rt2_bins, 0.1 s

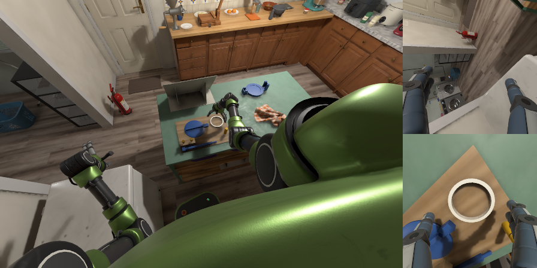R 624 -423 71, 0 0 -100, -71 -71 0, 126, tips 0 -75 146, 12 74 147, -12 74 147. L 560 349 275, 79 21 -58, -56 -15 -82, 126, tips 0 75 145, 12 -74 147, -12 -74 147. Base. Camera 94 -29 945, 45 -22 -87, -43 -90 0

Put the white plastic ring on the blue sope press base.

0 128 128 122 128 128 128 0 128 128 128 128 128 128 128 128 128 128 128 128 128 128 128 0 128 128 128 128 128 128 128 128 128 128 128 128
